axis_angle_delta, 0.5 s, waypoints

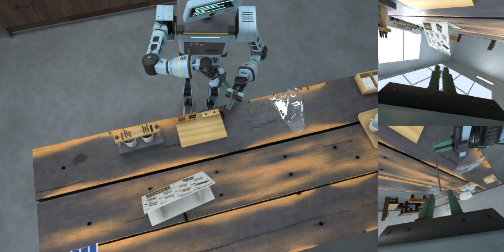R 465 127 1163, 30 64 -71, -91 42 0, 32. L 470 161 945, 91 -42 -2, 42 91 0, 9. Base. Camera 1390 -88 2741, -40 0 -92, -1 100 0

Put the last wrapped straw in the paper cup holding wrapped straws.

right position: 0.1 0.2 -0.3; rotation: -0.01 0.01 1.00 0.3
left position: -0.1 -0.3 0.0; rotation: -0.56 -0.83 0.00 0.5; gripper: 0.6
base: 0.0 0.0 0.0
